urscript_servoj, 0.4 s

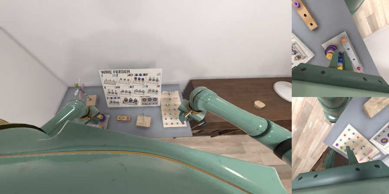R joints 40 40 -67 121 91 -119 135, 318 -161 193, 0 0 -100, 42 91 0, 36. L joints -29 40 1 119 66 -100 105, 212 373 95, 0 0 -100, -84 54 -1, 13. Torso joints 499. Base. Head 12 59. Camera 90 14 721, 50 11 -86, 21 -98 0
servoj([0.7031, 0.7068, -1.1763, 2.1067, 1.5865, -2.0698, 2.3611]) # right
rq_move(173) # right
servoj([-0.5011, 0.6971, 0.0216, 2.0741, 1.1443, -1.7455, 1.8398]) # left
rq_move(224) # left
set_torso([0.499])
set_base([0.000, 0.000, 0.0000])
set_head([0.2090, 1.0291])

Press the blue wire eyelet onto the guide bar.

rq_move(174) # right
servoj([-0.6700, 0.7234, 0.1874, 1.9793, 1.1491, -1.5457, 1.5957]) # left
rq_move(254) # left
set_base([0.000, 0.000, 0.0001])
set_head([0.2078, 1.0290])
